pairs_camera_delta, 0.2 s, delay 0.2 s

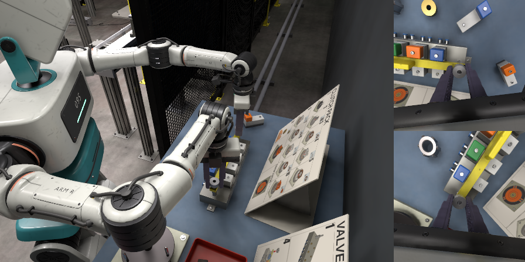R 52 155 801, 4 74 67, 100 -3 -3, 28. L 152 -8 972, 4 74 67, 12 -67 73, 29. Base. Camera 1606, -4 -74 -67

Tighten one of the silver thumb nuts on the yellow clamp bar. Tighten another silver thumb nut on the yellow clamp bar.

R: position x=+0 y=+0 z=+0 rotation rx=+0.0 ry=-0.1 rz=+0.0 grip=+15 | L: position x=+1 y=+0 z=+0 rotation rx=+0.0 ry=+0.1 rz=+0.1 grip=+15 | base forward=+0 left=+0 turn_left=+0.0
